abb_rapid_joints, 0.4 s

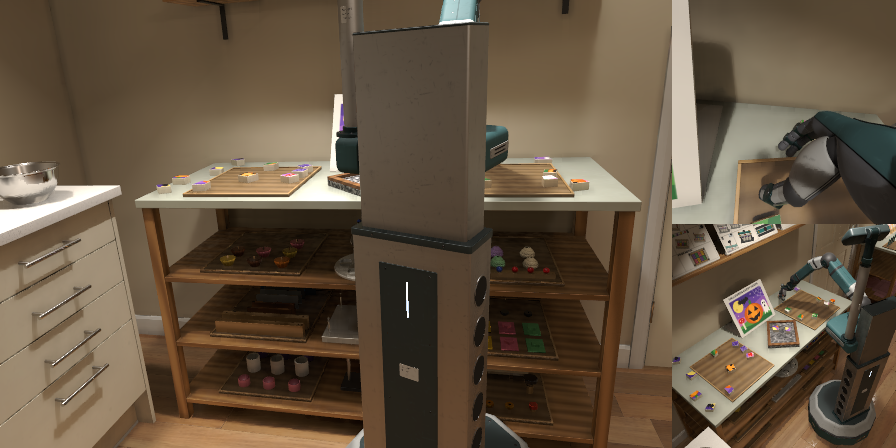R joints -18 49 90 11 37, 664 236 85, -12 34 -93, 96 -18 -19, 53, tips 15 13 125, 21 81 126, 4 81 125. Torso joints 718. Base. Camera -1020 -471 402, 76 57 -31, 58 -81 -6
MoveAbsJ [-18.5,48.9,89.5,10.8,36.9], vmax, fine, tool0;
g_MoveTo 53.2;
Set_thumb [15.2,12.9,124.6];
Set_index [21.3,80.9,125.6];
Set_middle [4.2,81.3,125.3];
Set_torso [717.9];
Set_base [0.0,0.0,0.0];

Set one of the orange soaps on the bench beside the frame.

MoveAbsJ [-11.0,63.8,60.5,25.8,13.5], vmax, fine, tool0;
g_MoveTo 53.4;
Set_thumb [15.4,12.9,124.6];
Set_index [21.3,80.5,125.6];
Set_middle [4.2,80.6,125.3];
